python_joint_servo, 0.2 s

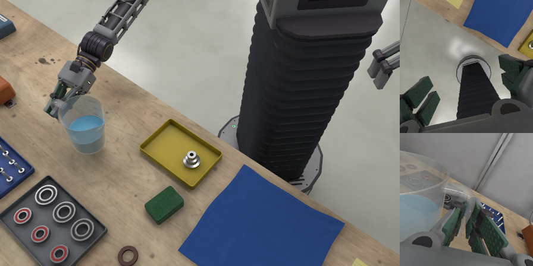R joints -65 33 58 107 53 -7 5, 295 -827 155, 80 -53 -30, -52 -85 11, 9. L joints 101 18 -75 90 -79 108 -105, 507 -27 416, 0 0 -100, 0 -100 0, 112. Torso joints 470. Camera 931 -480 879, -58 6 -81, 10 99 0
right.servo_j([-1.134, 0.570, 1.009, 1.868, 0.927, -0.128, 0.083])
right.gripper.move(0.009)
left.servo_j([1.766, 0.310, -1.311, 1.567, -1.377, 1.885, -1.829])
left.gripper.move(0.112)
torso.move(0.470)

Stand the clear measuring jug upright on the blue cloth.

right.servo_j([-1.149, 0.591, 1.014, 1.856, 1.210, -0.109, -0.205])
right.gripper.move(0.000)
left.servo_j([1.764, 0.313, -1.312, 1.572, -1.379, 1.883, -1.828])
torso.move(0.472)
